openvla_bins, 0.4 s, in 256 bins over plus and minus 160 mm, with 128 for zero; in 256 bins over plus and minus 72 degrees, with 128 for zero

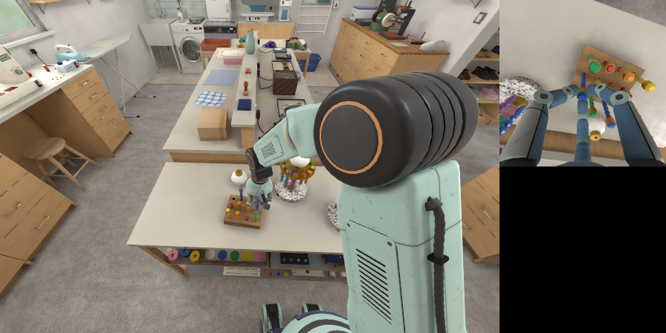R 34 137 701, 0 66 75, -96 -22 19, 16, tips 0 -15 147, 13 8 148, -15 9 147. Base. Camera 742, 0 -66 -75

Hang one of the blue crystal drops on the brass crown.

128 118 116 128 128 128 1 128 133 124 121 124 122 136 123 123 128 128 128
